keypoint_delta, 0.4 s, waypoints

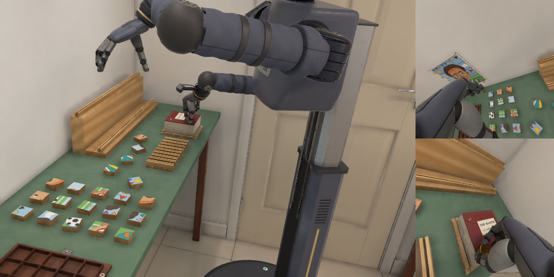R -29 612 1484, 0 100 0, -46 0 89, 9, tips 18 29 125, 16 61 125, 7 45 70, -10 42 62, -21 40 56. L -205 288 1035, 0 100 0, 99 0 16, 96, tips 15 12 123, 21 -106 124, 4 -106 125, -13 -107 122, -28 -104 102. Base. Camera 1470, 3 42 91, 100 -8 0

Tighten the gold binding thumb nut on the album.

R500500500503500496499500504t489498500i509502500m500500500r500500500l500500500 L500500500 B500500500
